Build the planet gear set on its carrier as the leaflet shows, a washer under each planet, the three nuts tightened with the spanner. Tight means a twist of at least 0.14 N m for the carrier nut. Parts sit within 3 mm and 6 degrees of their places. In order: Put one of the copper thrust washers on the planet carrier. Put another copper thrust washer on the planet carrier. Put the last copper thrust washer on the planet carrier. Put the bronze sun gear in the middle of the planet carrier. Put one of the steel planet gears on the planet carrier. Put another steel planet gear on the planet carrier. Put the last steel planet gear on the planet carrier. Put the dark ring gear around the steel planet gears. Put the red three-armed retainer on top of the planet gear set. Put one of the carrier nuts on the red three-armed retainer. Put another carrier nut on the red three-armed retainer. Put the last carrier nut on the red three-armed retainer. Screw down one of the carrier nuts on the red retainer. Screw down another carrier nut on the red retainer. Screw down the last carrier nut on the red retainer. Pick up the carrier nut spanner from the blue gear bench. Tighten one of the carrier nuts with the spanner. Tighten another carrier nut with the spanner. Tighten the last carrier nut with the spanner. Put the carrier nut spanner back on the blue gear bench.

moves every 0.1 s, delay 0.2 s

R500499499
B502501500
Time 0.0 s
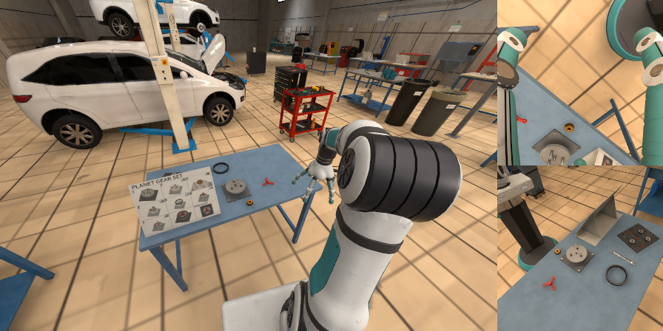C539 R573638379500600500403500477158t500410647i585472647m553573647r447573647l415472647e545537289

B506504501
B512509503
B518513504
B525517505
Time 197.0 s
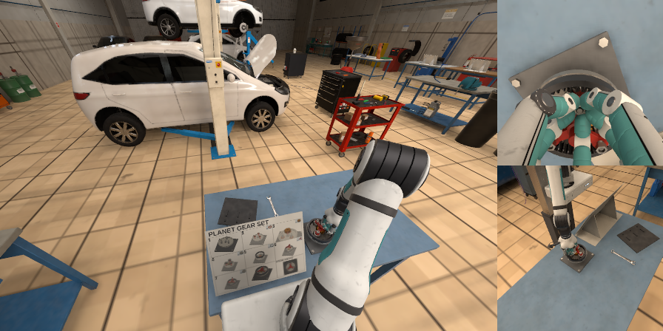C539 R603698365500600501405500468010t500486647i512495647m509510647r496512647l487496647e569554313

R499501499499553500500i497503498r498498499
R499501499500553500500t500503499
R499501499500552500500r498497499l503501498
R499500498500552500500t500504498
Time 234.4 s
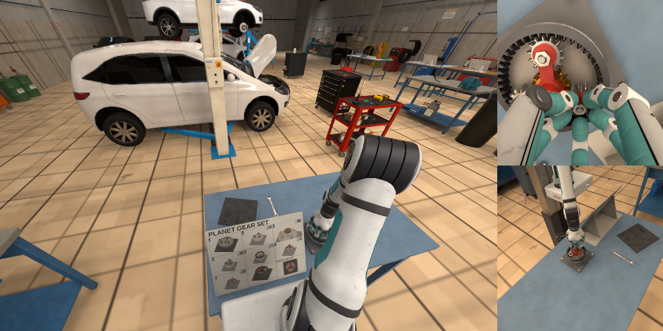C539 R587698361500600500408500460017t500484646i517495646m510514647r490513646l484495647e561550311

Rt500503498i495501497m497496497r503496497l505501497
Ri496501497
Rm498495497
R500500498500505501500l503502498
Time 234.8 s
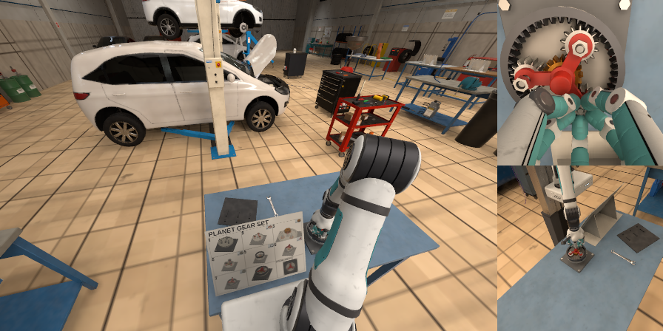C539 R587698361501600500435500424011t500487646i514496646m508512646r492511646l488496646e561550312

R500500498500524501500
R499500499500543500500
R499500499500551500500
R499500498500552500500
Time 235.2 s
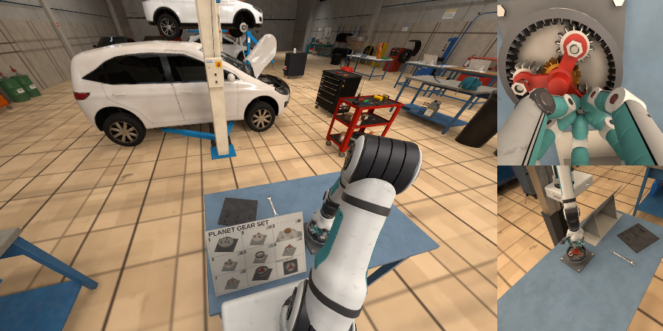C539 R587698361500600500424500435009t500487646i513495645m508510645r493510645l488496646e561550311

R500500498500552500500t500504498i497502499m497498498r501498499l503500498
R499500499500552500500
R499500499500552500500
R499500499500552500500
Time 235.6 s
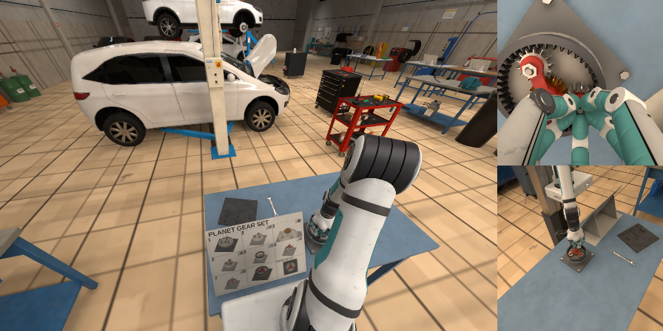C539 R587698361500600500400500506009t500487646i513495645m508510645r493510645l488496646e561550311

R500501499500552500500
R500501499500551501500
R499501499500551501500
R499501499500552500500i499501499m498497499r502497498l502499500
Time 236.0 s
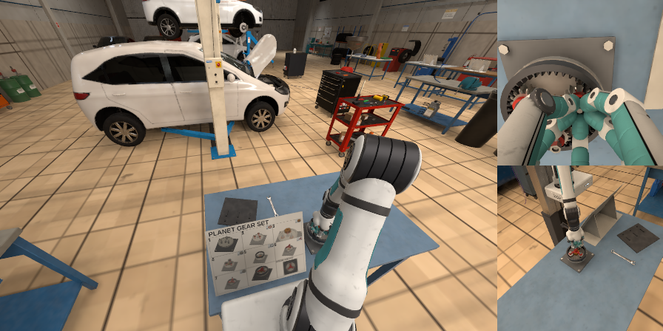C539 R587698361501600500441500581008t500488646i512496645m507510645r493510645l489496645e561550311

R499500499500552500500
R499500499500551500500
R499501499500551500500i497501498m498497498
R499501499500552500500
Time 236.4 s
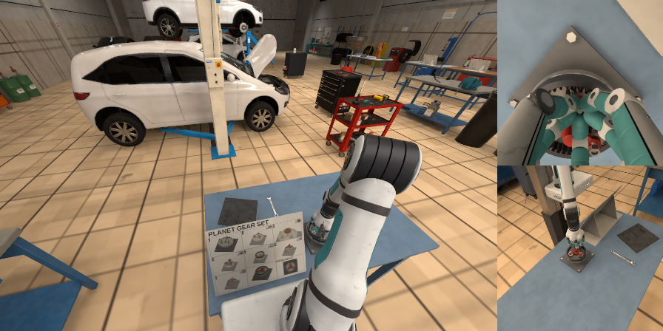C539 R587698361500600500515500599008t500488646i512496645m507509645r493509645l489496645e561550311

R500501499500552500500
R500501499500551500500
R499501499501551500500
R499501499501551500500
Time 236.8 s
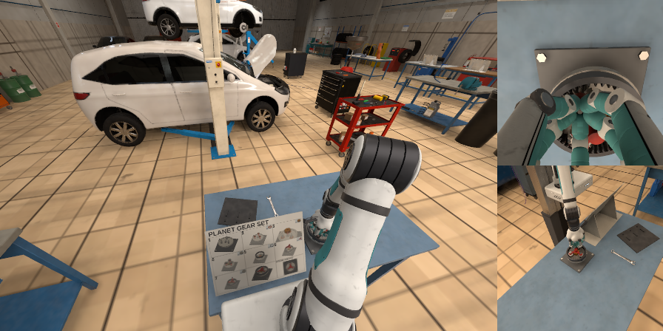C539 R587698361500600499574500568007t500488646i511496644m507509645r493509645l489496645e561550311

R500501499500552500500
R500501500500552501500
R499501500500551500500i498501499
R500501500500551500500t500502499m498497498l502500499
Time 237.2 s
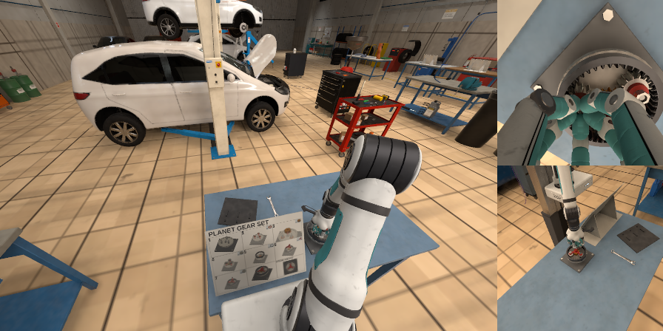C539 R587698361500600500599500487007t500488645i511496644m507509644r494509644l489496645e561550311

R500501500500552500500r500497499
R499502499500552500500
R499502499500551500500l504502498
R499502499501551500500
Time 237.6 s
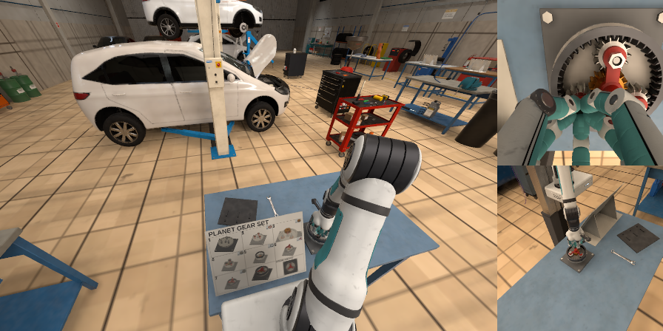C539 R587698361500600500569500427006t500489645i511496644m507508644r494509644l489496645e561550312

R500502499500552500500m498499499r501499499
R500502499500545500500
R500502499500526500500
Rl503501498
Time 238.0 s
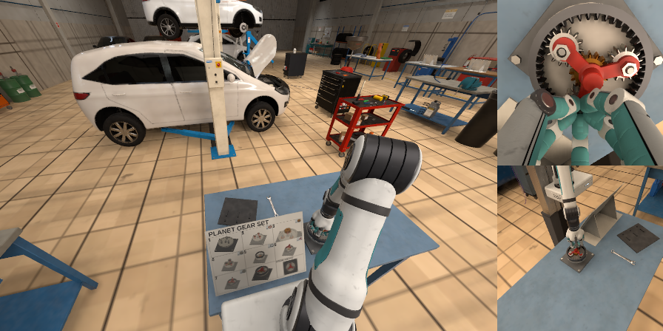C539 R587698361500600500498500400006t500489645i511496644m507508644r494509644l489496645e561550311

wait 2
Rm499499500r500499500l502501499
Rt500501500i499500500l501500500
Rt500499500i501500500m500501500r500501500l499500500
Rr500501500
Rt500499500i501500500m501501500r499501500l499500500
Rt500499500i501500500m501501500r499501500l499500500
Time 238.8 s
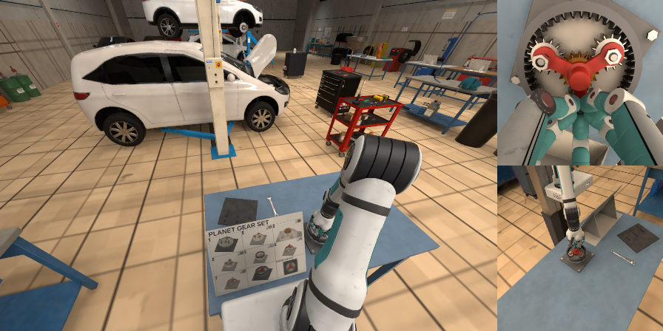C539 R587698361500600500476500403008t500488646i512496645m508509645r494510644l489496645e561550311

Rt500497500i503499500m502502500r498502500l497499500
Rr498502500
Rt500497500r499501500
Rt500497501i499500500m499500500r501500500
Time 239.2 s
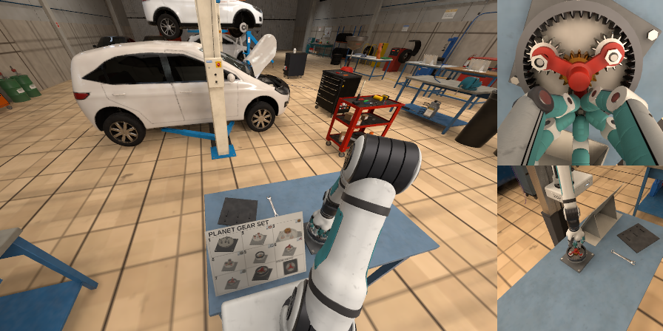C539 R587698361500600500476500403012t500486645i514495644m509511644r492512644l486496645e561550312

R500498500t500497501m499499500r501499500
R500494499
R500491499t500498500m501500500
R500492499t500499501i502500501m501502501r498502501l498499501
R500495499t500499501i503499502m501503502r497503502
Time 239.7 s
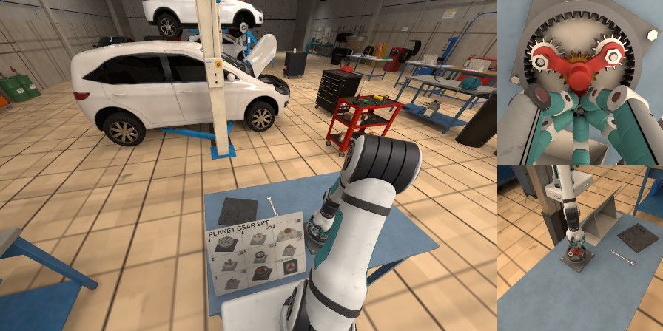C539 R587697361500600500476500403014t500483646i514495645m509511645r492512644l485495645e561550311

R500497499m501503502l498499501
Ri502499501
Rm501502500
Ri501500500
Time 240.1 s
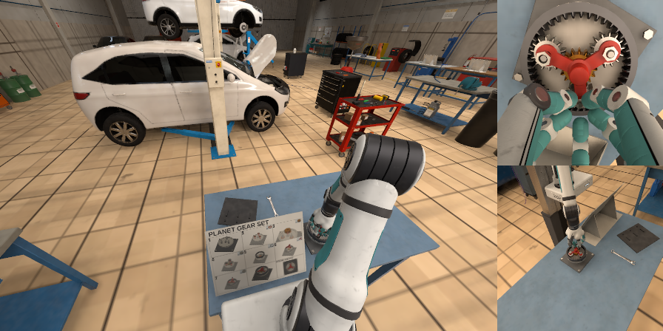C539 R587695361500600500476500403019t500482646i516494646m510513646r490514646l483495646e560548309

R500499499500494500500
R500499499500474500500r499501500
R500499499500457500500
R500500499500450500500
R500500499500449500500l499500500
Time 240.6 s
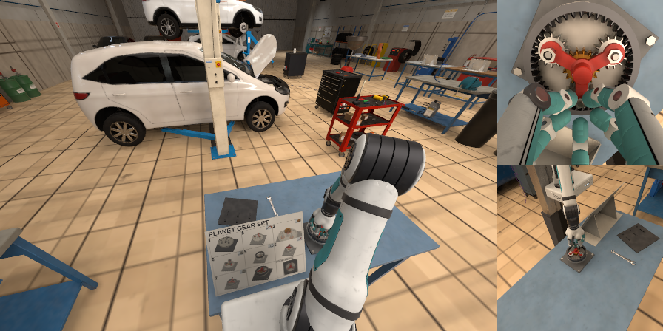C539 R587695361500600500493500400021t500481647i517494646m511515646r490515646l483494646e560548309

R500499499500449500500
R500499499500449500500
R500499499500449500500
R500499499500449501500
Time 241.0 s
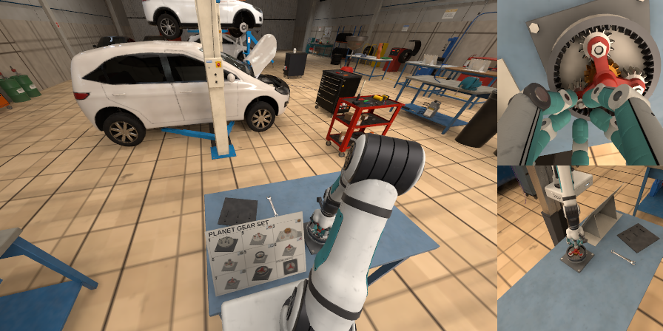C539 R587695361500600500571500430022t500481647i518494646m511515646r489515646l482494646e560548309

R500499499500449501500
R500500499500450500500
R500500499500450500500
R500499499500449500500
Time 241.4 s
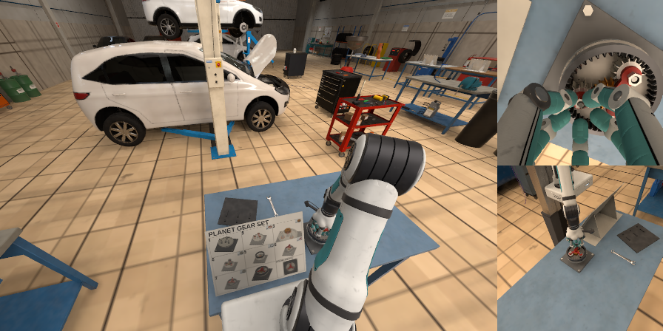C539 R587695361500600500600500490022t500481647i518494646m511515646r489515646l482494646e560548309

R500499499500449500500
R500499499500449500500
R500500499500449500500
R500500499500449500500
